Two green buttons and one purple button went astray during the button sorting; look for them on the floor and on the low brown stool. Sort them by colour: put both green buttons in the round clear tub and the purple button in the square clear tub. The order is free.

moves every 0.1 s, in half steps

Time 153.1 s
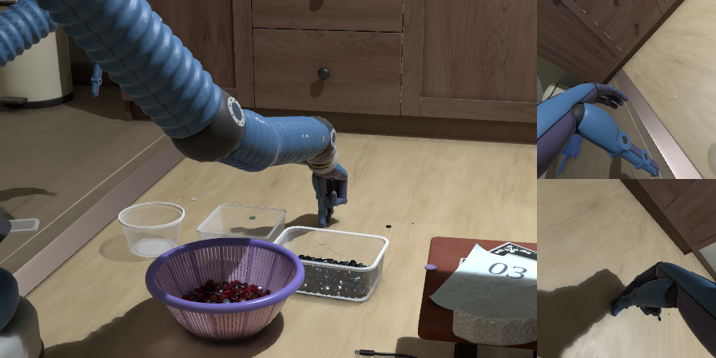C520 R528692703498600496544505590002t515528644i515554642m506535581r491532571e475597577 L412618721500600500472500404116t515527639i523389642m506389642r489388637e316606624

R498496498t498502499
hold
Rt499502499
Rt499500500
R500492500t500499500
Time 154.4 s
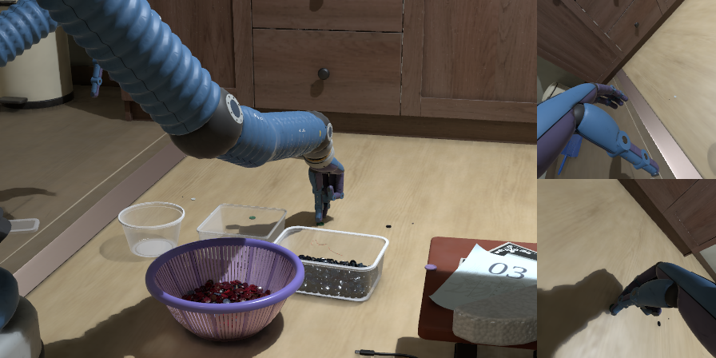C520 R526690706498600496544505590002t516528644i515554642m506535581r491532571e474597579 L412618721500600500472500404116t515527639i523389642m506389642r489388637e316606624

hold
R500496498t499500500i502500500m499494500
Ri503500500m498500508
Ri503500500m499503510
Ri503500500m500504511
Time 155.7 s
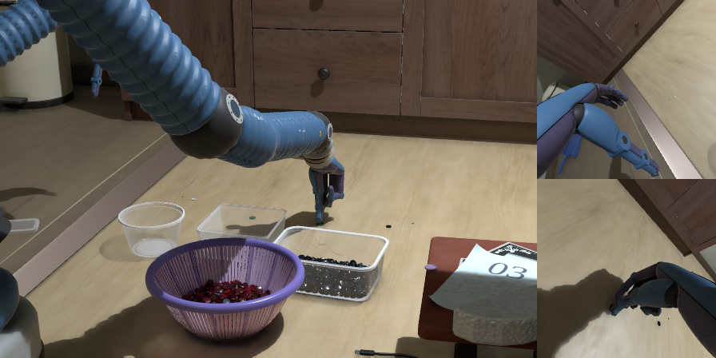C520 R526690706498600496544505590004t515528644i523554642m505541608r491532571e474597579 L412618721500600500472500404116t515527639i523389642m506389642r489388637e316606624

Rm500493501
Rm501501506
Rm501503507
Rm501505508
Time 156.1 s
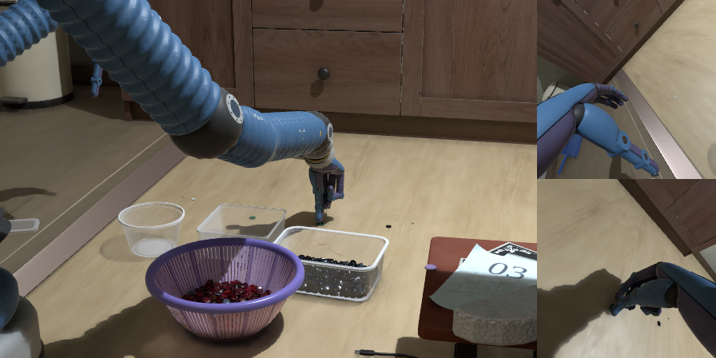C520 R526690706498600496544505590004t515528644i523554642m505540615r491532571e474597579 L412618721500600500472500404116t515527639i523389642m506389642r489388637e316606624

Rm501503506
Rm500502506
Rm500502506
Rm500502506
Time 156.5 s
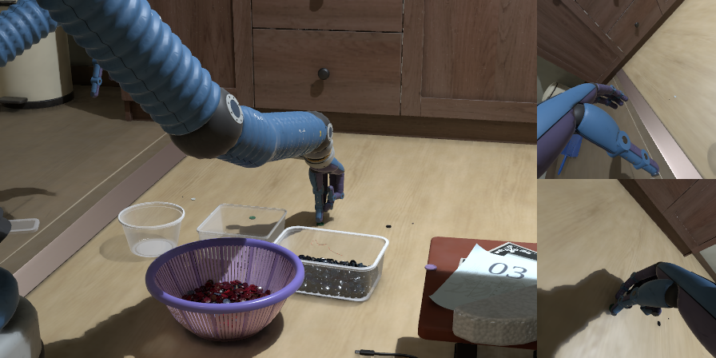C520 R526690706498600496544505590005t515528644i523554642m505542623r491532571e474597579 L412618721500600500472500404116t515527639i523389642m506389642r489388637e316606624

Rm500503506
Rm500503506
Rm500503505
Rm500503505
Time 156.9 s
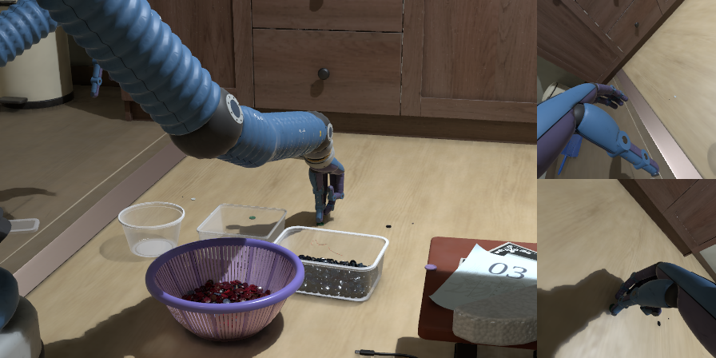C520 R526690706498600496544505590007t515528644i523554642m505546631r491532571e474597579 L412618721500600500472500404116t515527639i523389642m506389642r489388637e316606624

Rm500503505
Rm500503505
Rm501503505
Rm501503505
Rm500503504
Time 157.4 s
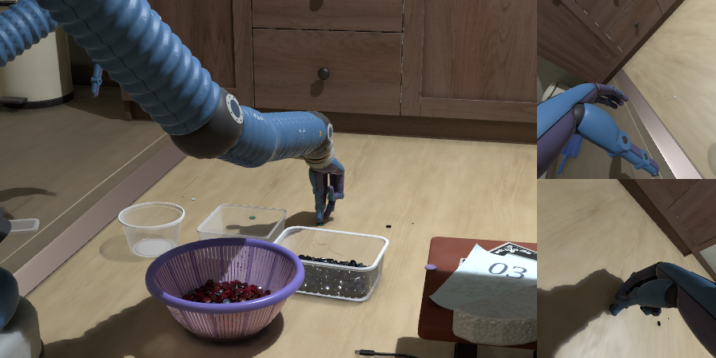C520 R526690706498600496544505590010t515528644i523554642m506552640r491532571e474597579 L412618721500600500472500404116t515527639i523389642m506389642r489388637e316606624

hold
Rm500501501
R500496500
hold
R500498500
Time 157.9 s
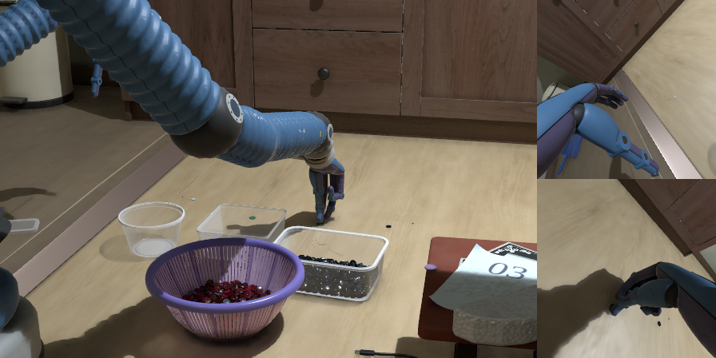C520 R526690706498600496544505590011t515528644i523554642m506553642r491532571e474596579 L412618721500600500472500404116t515527639i523389642m506389642r489388637e316606624

R500498500
hold
hold
R500498498
R500500498
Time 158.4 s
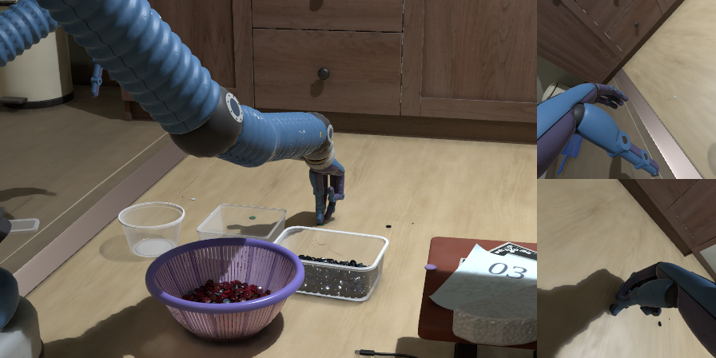C520 R526691707498600496544505590011t515528644i523554642m506553642r491532571e474596580 L412618721500600500472500404116t515527639i523389642m506389642r489388637e316606624

R498500500
R498500500
R498500498
R497500495
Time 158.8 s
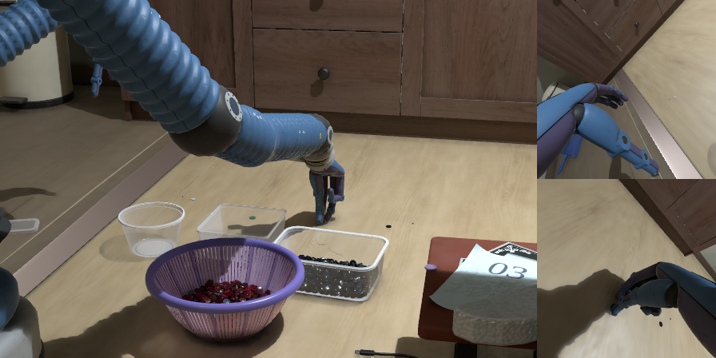C520 R526692707498600496544505590011t515528644i523554642m506553642r491532571e474596580 L412618721500600500472500404116t515527639i523389642m506389642r489388637e316606624

R497500493t500499500
R498500491
R498500491t500498500
R497500493
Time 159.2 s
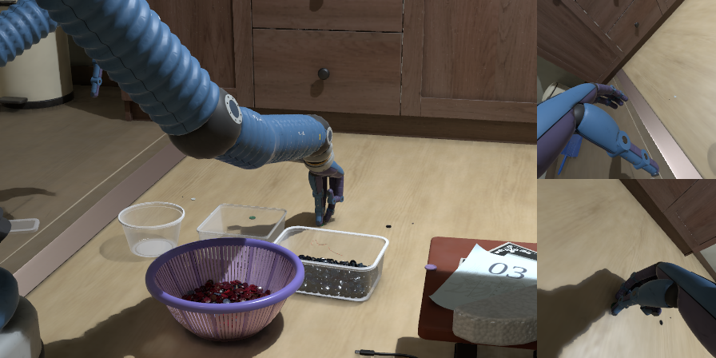C520 R526692706498600496544505590010t515528644i523554642m506553642r491532571e474597579 L412618721500600500472500404116t515527639i523389642m506389642r489388637e316606624

R497498493t500497500
R495500493
R497496495
R497496495t500499500i500500501
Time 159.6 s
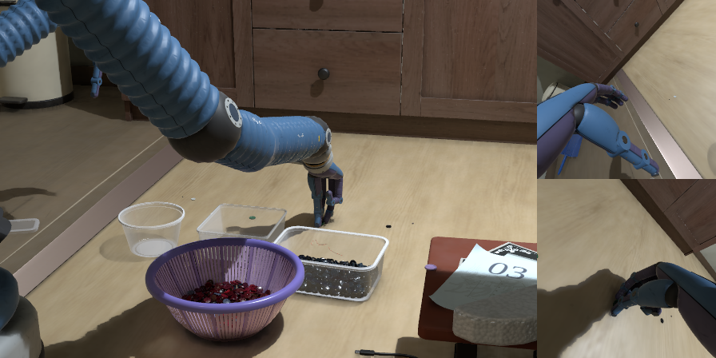C520 R525692705498600496544505590012t514527644i523554642m506553642r491532571e474598578 L412618721500600500472499404116t515527639i523389642m506389642r489388637e316606624

Rt500501500
Rt500502500i500499500
hold
Ri500498499
Rt499491500
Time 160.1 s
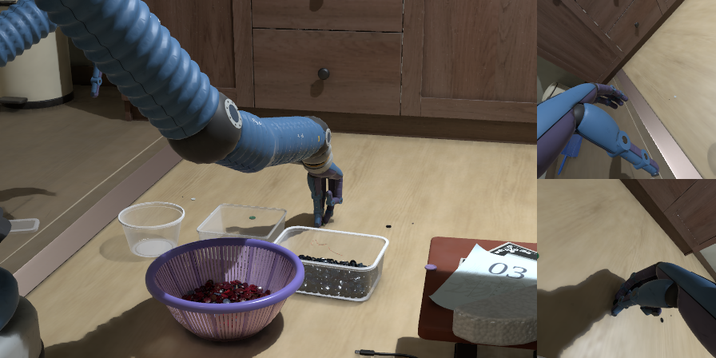C520 R525692704498600496544505590011t514528644i523553642m506553642r491532571e474598577 L412618721500600500472500404116t515527639i523389642m506389642r489388637e316606624

Rt497477499
Rt497477499i500501500
Rt497477497
Rt499495499i500503501
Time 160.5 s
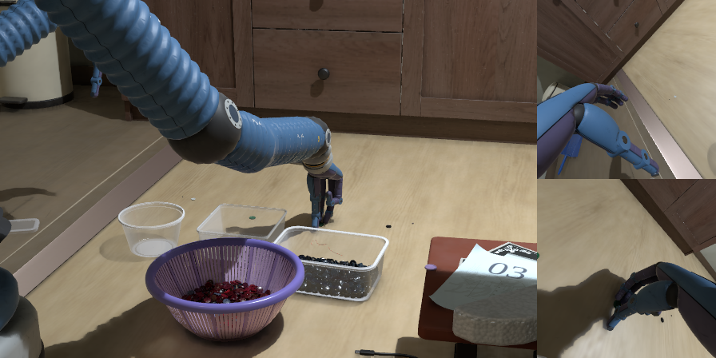C520 R525692704498600496544505590036t511502643i523553641m506553642r491532571e474598577 L412618721500600500472500404116t515527639i523389642m506389642r489388637e316606624

Rt501507501i500504502
Rt502513502i500504502
Rt501509501i500505502
Rt500505500i501504502
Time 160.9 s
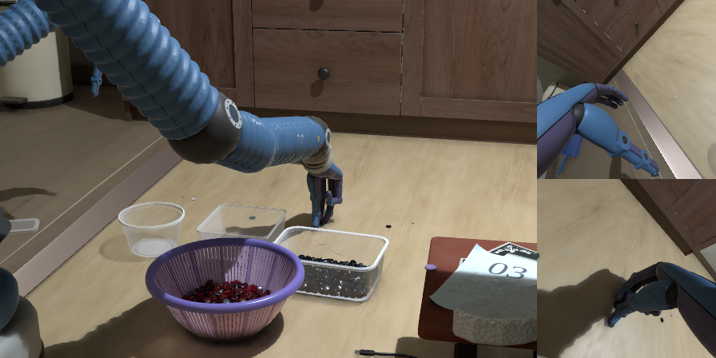C520 R525692704498600496544505590028t512511644i522554642m506553642r491532571e474598577 L412618721500600500472500404116t515527639i523389642m506389642r489388637e316606624

Rt500502500i502503502
hold
Ri502503501
Ri501503500
R498496500498500500500i501503499
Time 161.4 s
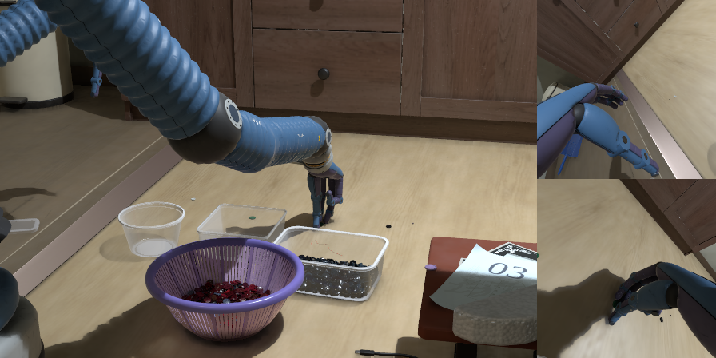C520 R525692704498600496544505590026t512513644i524554643m506553642r491532571e474598577 L412618721500600500472500404116t515527639i523389642m506389642r489388637e316606624

R501494506492500498500i500502499
R504492513486500499500i499501500
R505492515484500501500i498499501
R504494513484498501500
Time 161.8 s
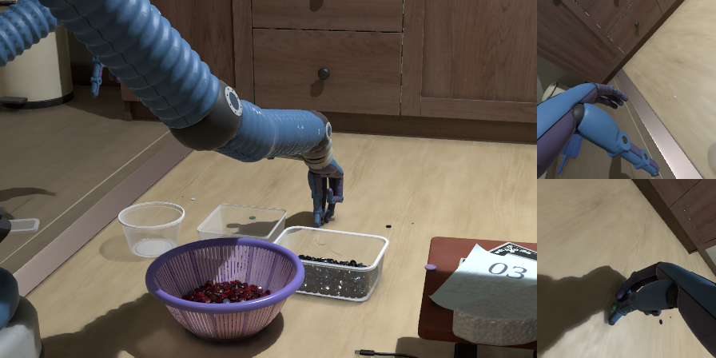C520 R526692706498599488544512589026t512513644i523555642m506553642r491532571e474594585 L412618721500600500472500404116t515527639i523389642m506389642r489388637e316606624

R500494508490498500500i500498501
R500494502496500499500i501499501
hold
Ri501501500
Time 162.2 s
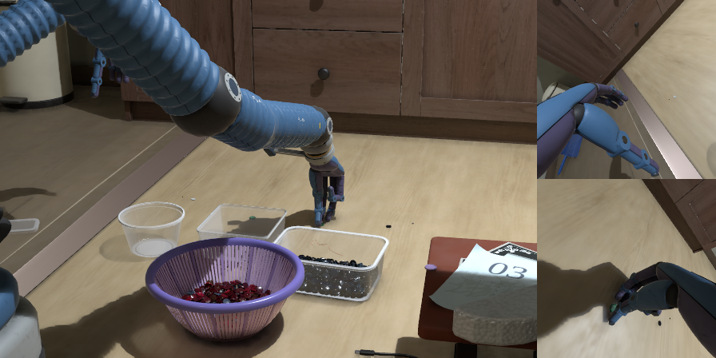C520 R526692707498598483544516588025t512513644i523552643m506553642r491532571e473591589 L412618721500600500472500404116t515527639i523389642m506389642r489388637e317606624

Ri499493497m500496500
Ri498488495
Rt500501500
Ri500499500
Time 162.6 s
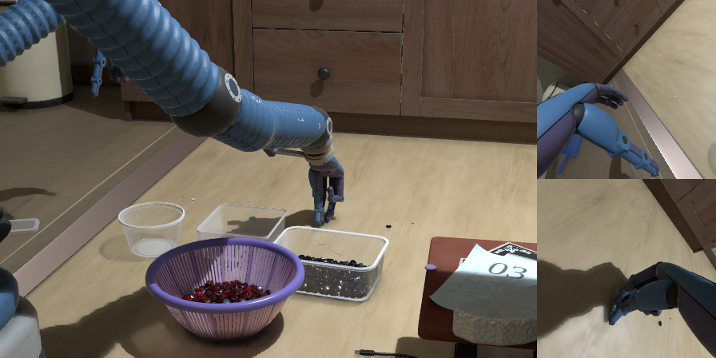C520 R526692707498598483544516588017t512514644i521541638m506550642r491532571e473591589 L412618721500600500472500404116t515527639i523389642m506389642r489388637e316606624

Ri501504502
hold
Ri500502501
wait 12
R500496500
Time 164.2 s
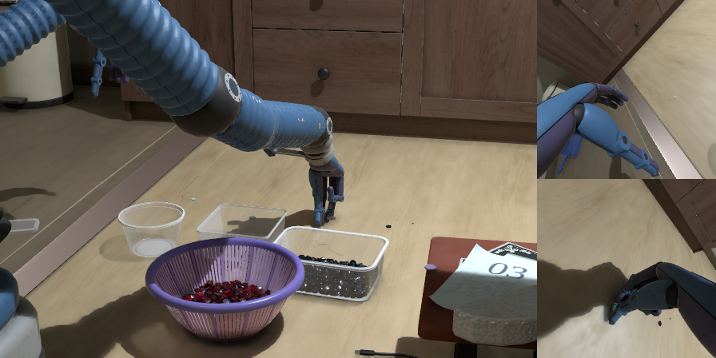C520 R526692707498598483544516588019t512514644i522546640m506550642r491532571e473591589 L412618721500600500472500404116t515527639i523389642m506389642r489388637e316606624

hold
R498498500
hold
hold
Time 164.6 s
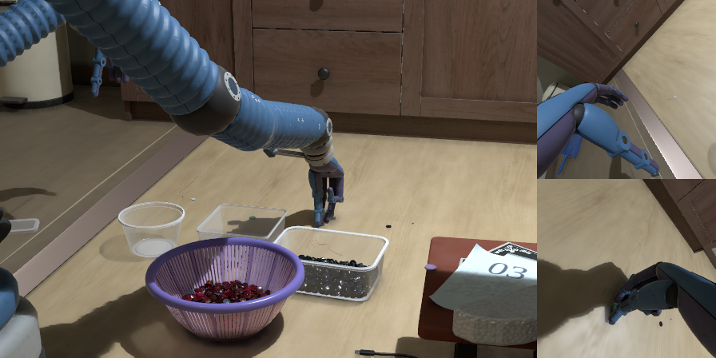C520 R526692707498598483544516588019t512514644i522546640m506549642r491532571e473590590 L412618721500600500472500404116t515527639i523389642m506389642r489388637e316606624

R500496498m500499500
hold
hold
R499496496502500498500
R497496495505500497500
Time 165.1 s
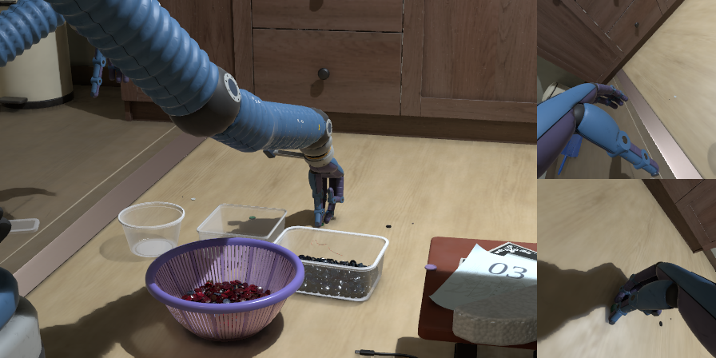C520 R526693707498599484544515589018t512514644i522546640m506548641r491532571e473591589 L412618721500600500472500404116t515527639i523389642m506389642r489388637e316606624

hold
R498494498
hold
hold
R498496500502500500500t501502500
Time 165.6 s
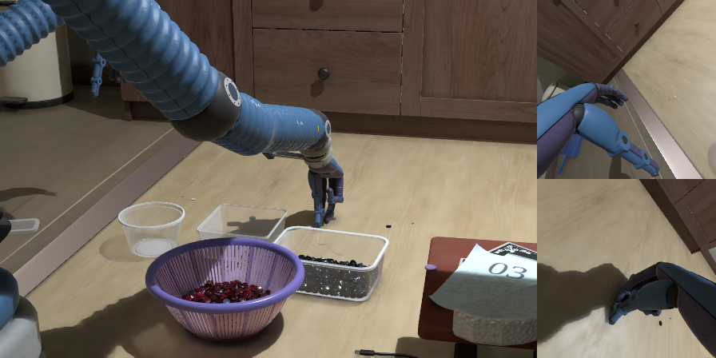C520 R526693706499599485544514589018t512514644i522546640m506548642r491532571e473592587 L412618721500600500472500404116t515527639i523389642m506389642r489388637e316606624

hold
Rt500502500
Rt500503500
hold
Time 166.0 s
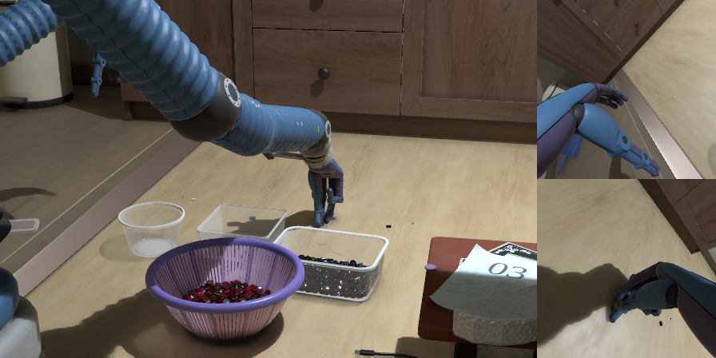C520 R526693707499599486544513589014t513518644i522546640m506548641r491532571e473592587 L412618721500600500472500404116t515527639i523389642m506389642r489388637e316606624

R500494498t500502500
Rt500502500
Rt500502500
Rt501502500
Rt501502500
Rt501502500
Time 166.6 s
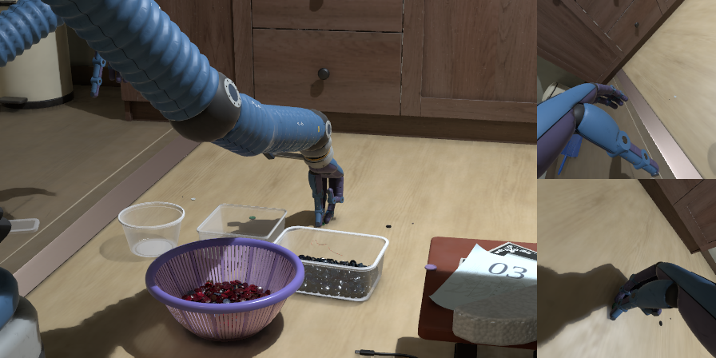C520 R526693706499599486544514589011t514521644i522546640m506548642r491532571e473592587 L412618721500600500472500404116t515527639i523389642m506389642r489388637e316606624

Rt500502500
R498496500
R498496500498500500500
R496496499
R496496499498500502500
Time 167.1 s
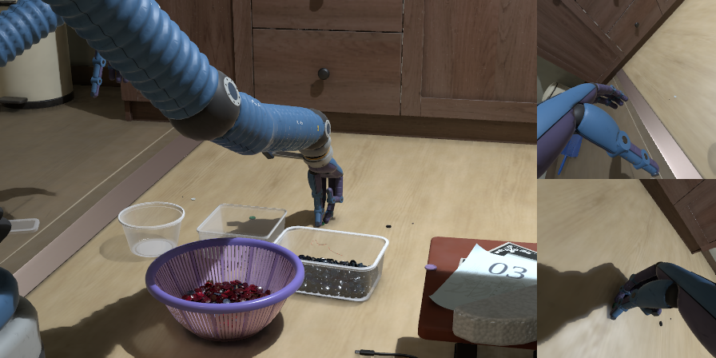C520 R526693707499599485544514589011t513522644i522546640m506548642r491532571e473592588 L412618721500600500472500404116t515527639i523389642m506389642r489388637e316606624

hold
R500496498500500500500
hold
R498496498502500498500
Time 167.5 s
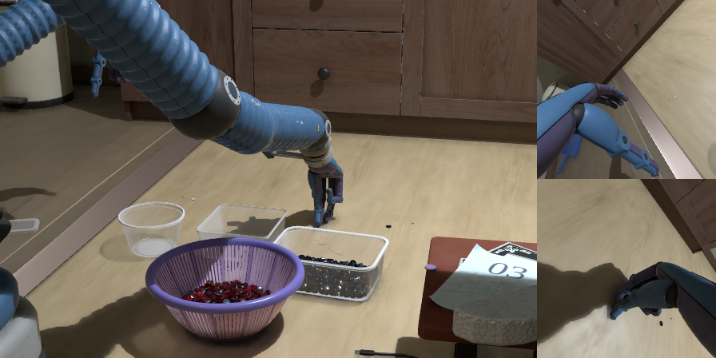C520 R526693707498599484544515589011t513522644i522546640m506548642r491532571e473592588 L412618721500600500472500404116t515527639i523389642m506389642r489388637e316606624

R497496495509500496500
R496494491516500493500
R496492489518500489500
R496492489520500490500e500530449
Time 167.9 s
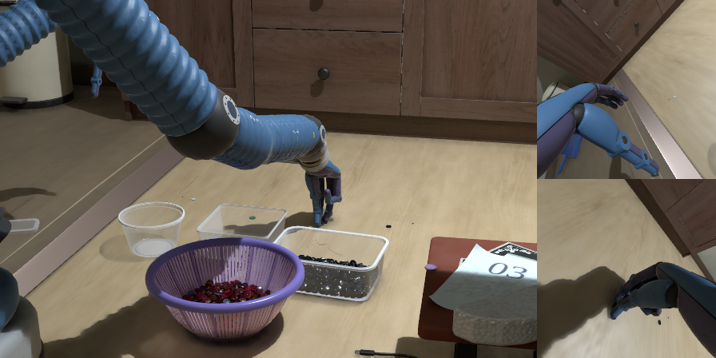C520 R525692706503600493544505590010t513522644i522546640m506549642r491532571e473597580 L412618721500600500472499404116t515527639i523389642m506389642r489388637e316606624

R494492489522500490500e498528451
R495492487522500490500e493526454
R500494500500500500500e498496512
hold
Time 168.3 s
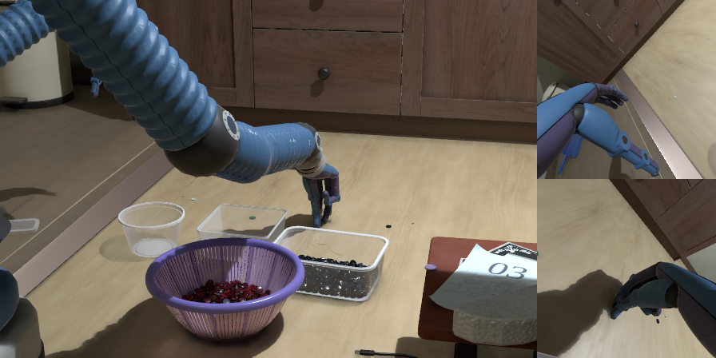C520 R525691706506600501544496590010t513523644i522546640m506549642r491532571e473601572 L412618721500600500472500404116t515527639i523389642m506389642r489388637e316606624

L498498500
R499500496
hold
R500496500t500499500 L500496500
Rt499497500 L500496500
hold
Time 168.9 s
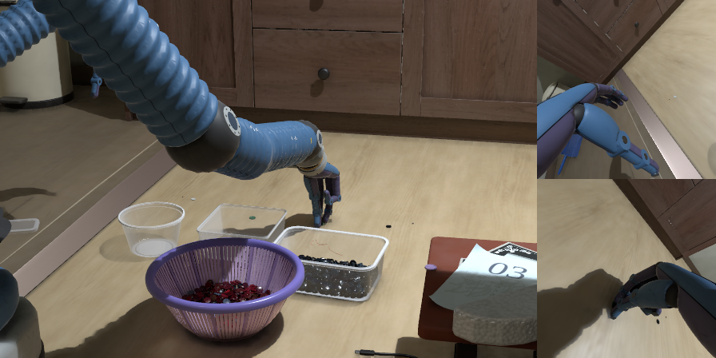C520 R525692705506600501544497590010t513522644i522546640m506548641r491532571e473600573 L412618721500600500472500404116t515527639i523389642m506389642r489388637e316606624

hold
Rt500499500
R498496500
Rt500501500
Rt501502500
Rt501503500
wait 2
R498494498499500496500t500499500
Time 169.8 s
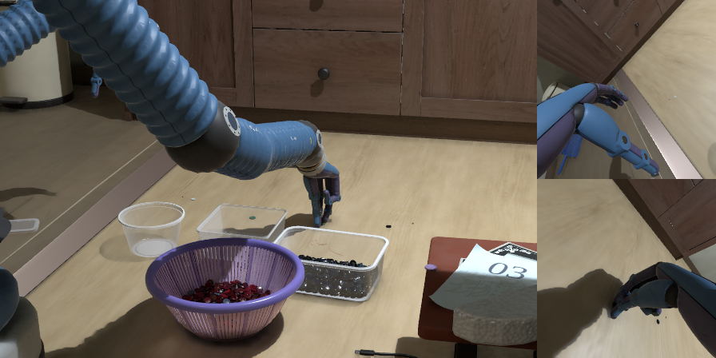C520 R525692705506600501544497590009t513523644i522546640m506548641r491532571e473600573 L412618721500600500472500404116t515527639i523389642m506389642r489388637e316606624

R498492500495500493500t500498500
R500490508490500498500t499497500
R505490517485500505500
R507494518484500507500t500499500
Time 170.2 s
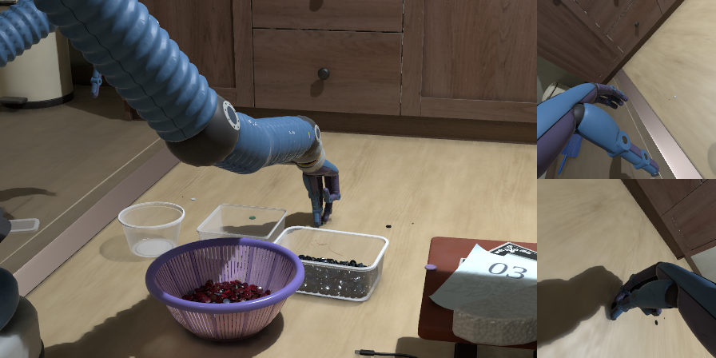C520 R525691706507600494544502590011t513521644i522546640m506548642r491532571e473598579 L412618721500600500472500404116t515527639i523389642m506389642r489388637e316606624

R505498513489500506500t500501500
R503498505493500503500
R500494502
hold
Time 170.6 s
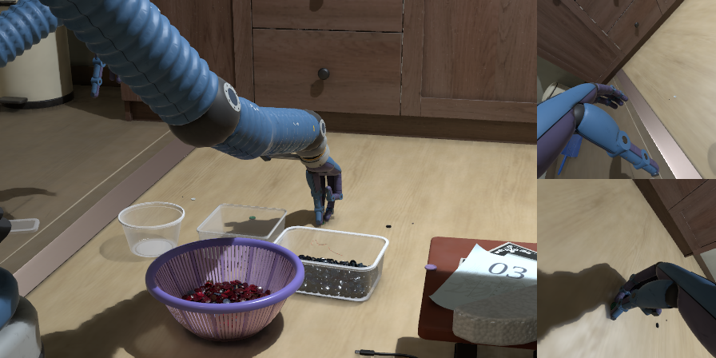C520 R526692708504599488544509589011t513521644i522546640m506548642r491532571e473594585 L412618721500600500472500404116t515527639i523389642m506389642r489388637e317606624

R498494500
hold
hold
hold
R500494498
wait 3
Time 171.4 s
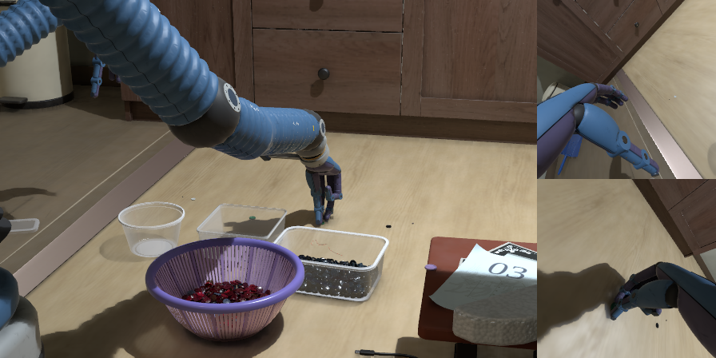C520 R526692708504599488544509589011t513522644i522546640m506548642r491532571e473594585 L412618721500600500472500404116t515527639i523389642m506389642r489388637e316606624

R498488500
R498482500
R497480493
R496482489
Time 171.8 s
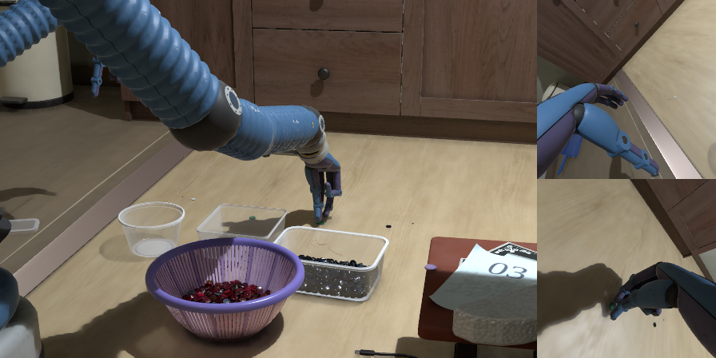C520 R525689707504599488544509589011t513522644i522546640m506548642r491532571e474595583 L412618721500600500472500404116t515527639i523389642m506389642r489388637e317606624

R498486491
hold
hold
hold
R498496500t502509500i501511502m500510500
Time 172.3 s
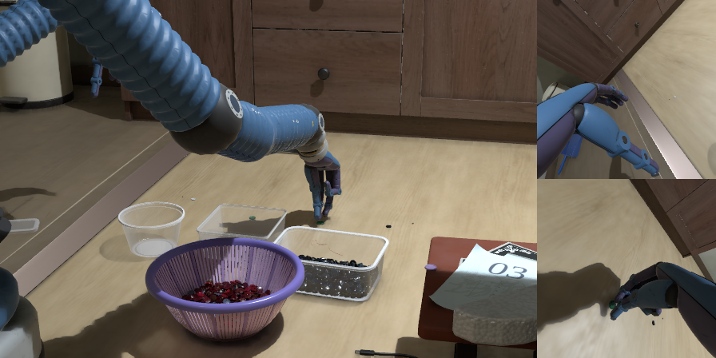C520 R525688706504599488544509589011t513522644i522546640m506548642r491532571e474596581 L412618721500600500472500404116t515527639i523389642m506389642r489388637e316606624

Rt504525499i499508500m500509499
Ri499508500m500509499
R500494498i500510500m500511500
Ri501511501m500512501
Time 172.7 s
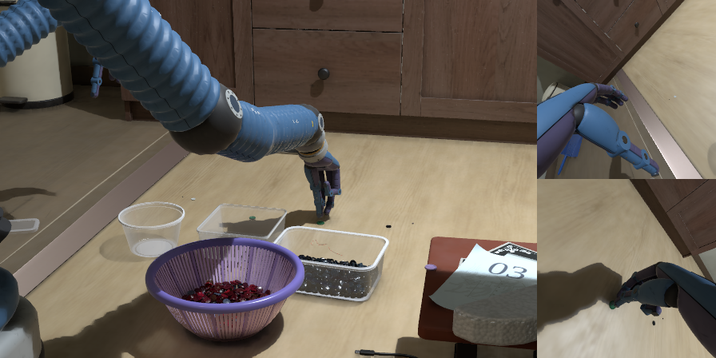C520 R525688706504599488544509589000t517545644i522559641m506561641r491532571e474596581 L412618721500600500472500404116t515527639i523389642m506389642r489388637e317606624

Ri501512501m500509501
hold
hold
hold
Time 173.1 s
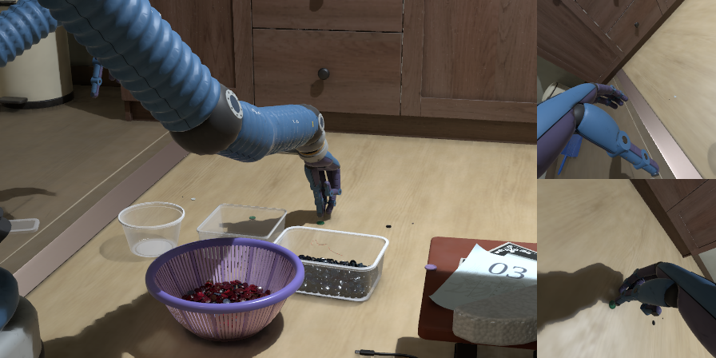C520 R525688706504599488544509589009t517547643i523570642m506570642r491532571e474596581 L412618721500600500472500404116t515527639i523389642m506389642r489388637e316606624

hold
R499498494501500506500
R500502490502502513500
R500504490502502513500
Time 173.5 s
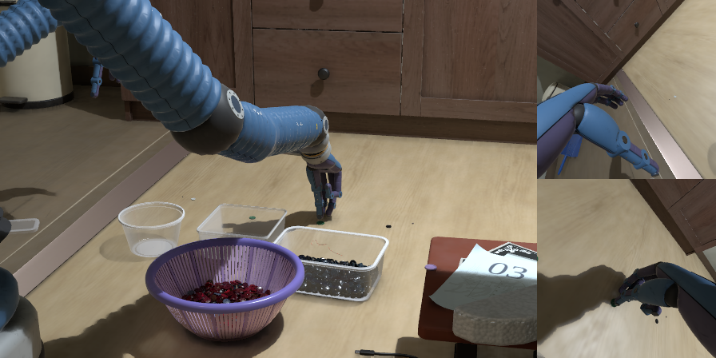C520 R525689705498599489544511589009t517547643i523570642m506570642r491532571e474596581 L412618721500600500472500404116t515527639i523389642m506389642r489388637e317606624

R500504492500502510500
hold
R498496498
hold
hold
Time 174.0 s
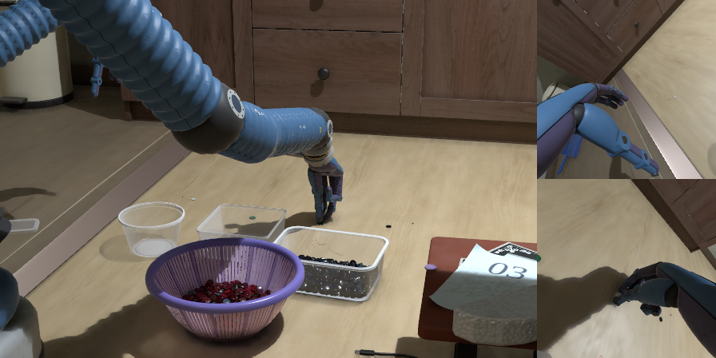C520 R525690704495599489544512589009t517547643i523570642m506570642r491532571e475595581 L412618721500600500472500404116t515527639i523389642m506389642r489388637e316606624

Ri501503500m500502500
hold
Ri500502500
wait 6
Rm500499500
hold
hold
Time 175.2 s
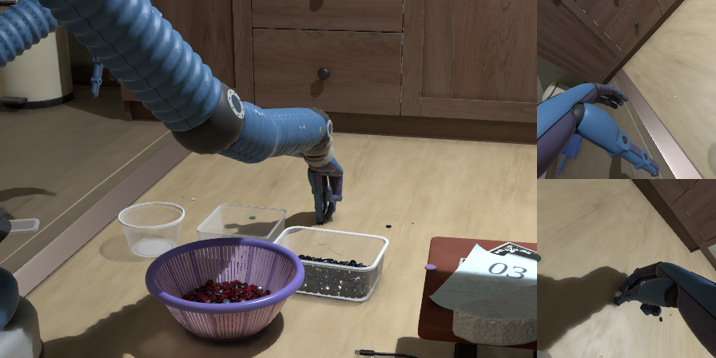C520 R525690704495599489544512589011t517547643i523573642m506571642r491532571e475595581 L412618721500600500472500404116t515527639i523389642m506389642r489388637e317606624

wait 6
R500496500
R500500498
hold
hold
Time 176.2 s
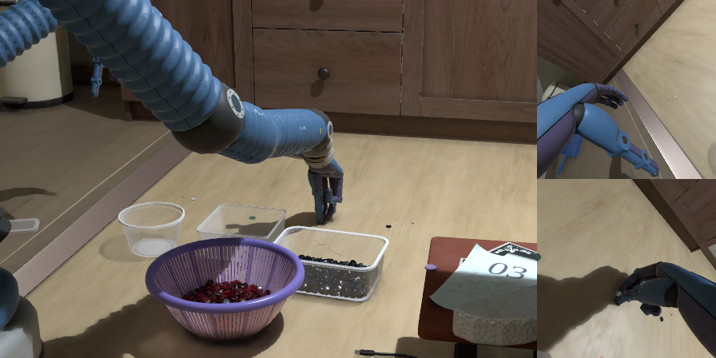C520 R525691704495599489544512589011t517547643i523573642m506571642r491532571e474595581 L412618721500600500472500404116t515527639i523389642m506389642r489388637e316606624

hold
hold
hold
R500496500
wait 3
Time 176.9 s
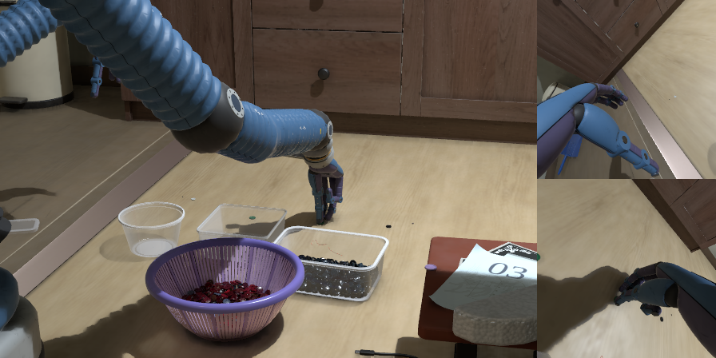C520 R525691704495599489544512589011t517547643i523573642m506571642r491532571e474595581 L412618721500600500472500404116t515527639i523389642m506389642r489388637e316606624

R494496491t500502499
R487496481t500504498
R484496476t499501499
R484496478t499498500
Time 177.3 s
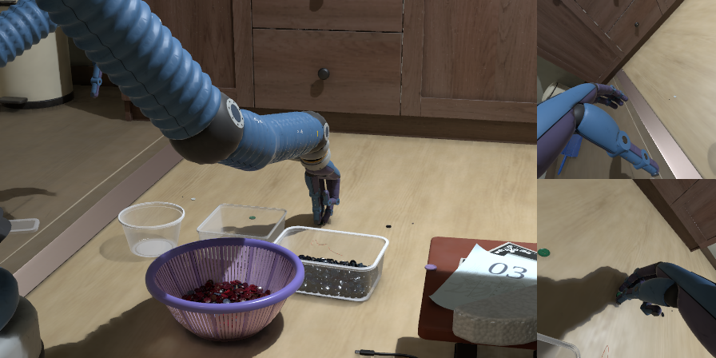C520 R523691701495599489544512589009t517549642i523573642m506571642r491532571e474598577 L412618721500600500472499404116t515527639i523389642m506389642r489388637e316607624

R491496486t500497501
Ri500501500
R498496498
hold
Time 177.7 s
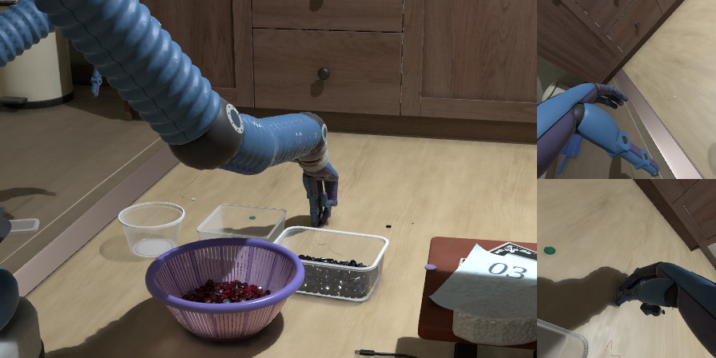C520 R522691699495599489544512589011t517546643i523574642m506571642r491532571e474599574 L412618721500600500472500404116t515527639i523389642m506389642r489388637e316606624

hold
R500492500
R502488502i501499501
R502488509
R504492513i500499500
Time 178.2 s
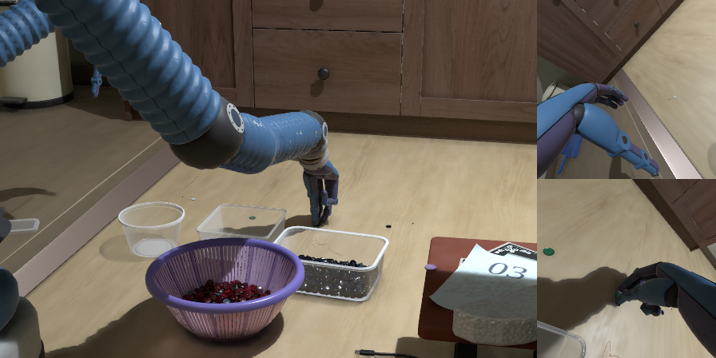C520 R522691700495599489544512589011t517546643i523574643m506571642r491532571e475599575 L412618721500600500472500404116t515527639i523389642m506389642r489388637e317606624

R502496509
R502498502
Ri500501500
hold
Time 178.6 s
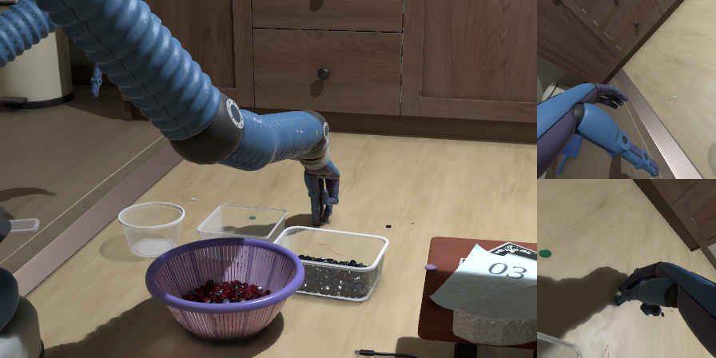C520 R523691701495599488544513589011t517546643i523573642m506571642r491532571e474598576 L412618721500600500472500404116t515527639i523389642m506389642r489388637e316606624

hold
hold
hold
R500496500
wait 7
R500496498
hold
hold
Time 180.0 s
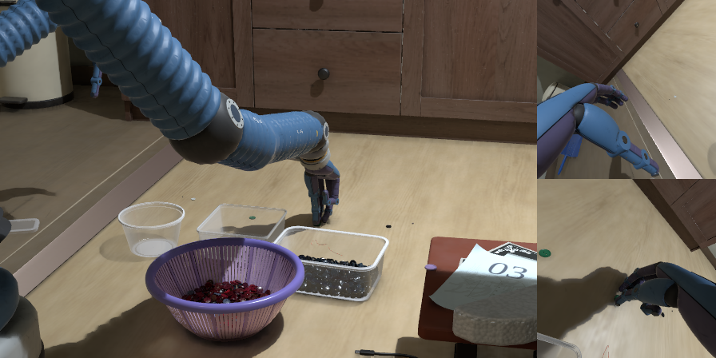C520 R523691701495599489544512589011t517546643i523574642m506571642r491532571e474598577 L412618721500600500472500404116t515527639i523389642m506389642r489388637e317606624

hold
R498496500
hold
hold
hold
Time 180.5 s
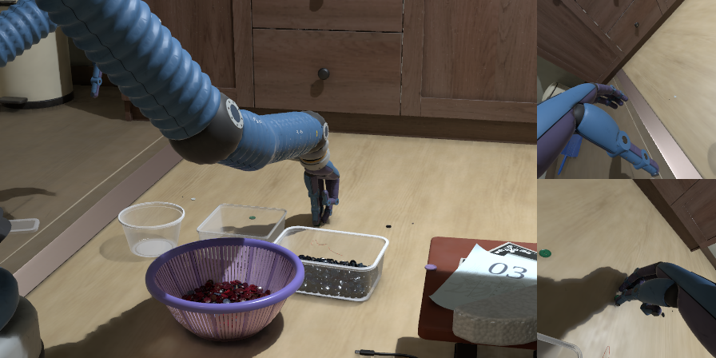C520 R523691701495599489544512589011t517546643i523574642m506571642r491532571e474598577 L412618721500600500472500404116t515527639i523389642m506389642r489388637e317606624

R500496500
R500498500i499500499
Ri499500499
hold
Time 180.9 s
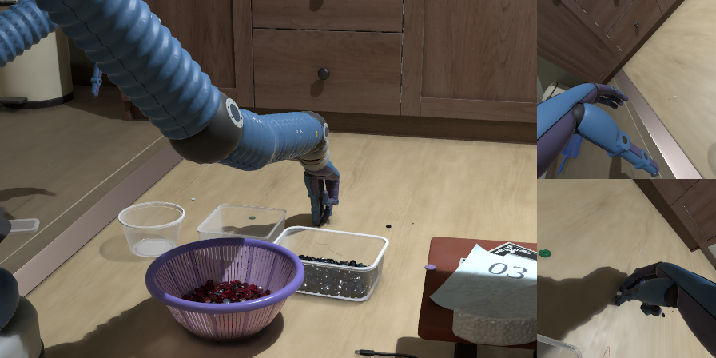C520 R523691702495599489544512589011t517546643i523573642m506571642r491532571e474598577 L412618721500600500472500404116t515527639i523389642m506389642r489388637e316606624

Rt500501501i500501501
hold
Rt501501501i501500501
R498496498t501503500
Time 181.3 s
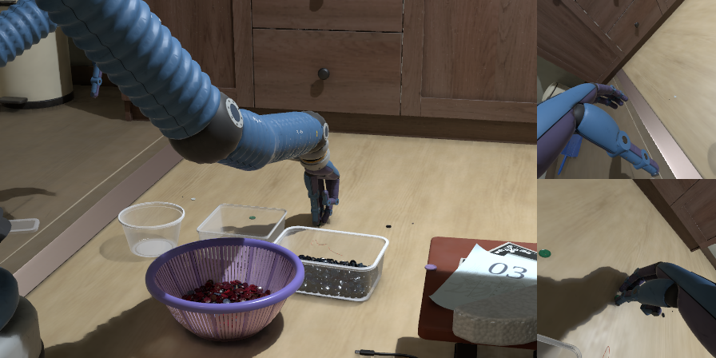C520 R523691702495599489544512589011t517547644i523574642m506571642r491532571e474598577 L412618721500600500472500404116t515527639i523389642m506389642r489388637e316606624

Rt502506498i502501500
Rt502509497
Rt502511496
Rt500508497i499501500
